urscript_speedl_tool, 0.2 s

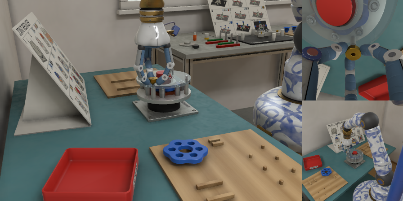R -3 249 812, -1 100 0, 28 0 -96, 20, tips 0 -17 146, 13 14 146, -17 4 146. Base. Camera 361, -1 36 93, 100 3 0

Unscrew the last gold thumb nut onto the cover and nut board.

speedl(in_tool([0.002, -0.004, 0.001, -0.01, 0.04, -2.23]), a=5)
rq_move(246)
set_thumb([0.000, 0.000, 0.000])
set_index([0.007, -0.016, -0.002])
set_middle([0.009, 0.019, 0.003])
set_base([0.000, 0.000, 0.00])
